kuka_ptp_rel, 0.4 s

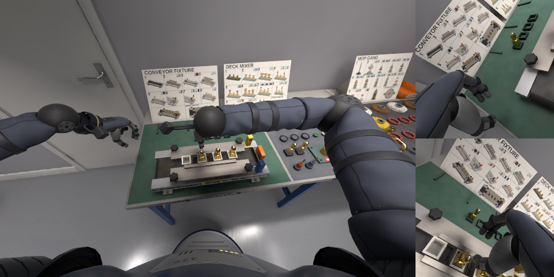R joints 87 19 -89 119 50 -93 92, 458 27 196, 2 2 -100, 99 13 2, 37, tips 15 21 124, 24 73 126, 7 73 126, -10 41 64, -21 39 57. L joints 93 82 -98 121 77 -49 19, 476 310 174, 0 -1 -100, -91 42 0, 30, tips 15 -24 124, 24 -69 126, 6 -69 126, -10 -40 66, -21 -39 59. Torso joints 698. Base. Head 0 50. Camera 127 0 602, 64 0 -77, 0 -100 0

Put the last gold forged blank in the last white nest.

R: PTP_REL {A1 2.91, A2 -1.74, A3 2.44, A4 -11.71, A5 4.28, A6 4.38, A7 -9.56}
R: GRIP(37.4)
R: SET_ring({ring_x 0.1, ring_y -0.4, ring_z 1.1})
R: SET_little({little_x -0.2, little_y 0.0, little_z 1.5})
L: PTP_REL {A1 0.04, A2 -0.03, A3 0.02, A4 0.04, A5 -0.02, A6 -0.07, A7 0.07}
L: GRIP(30.4)
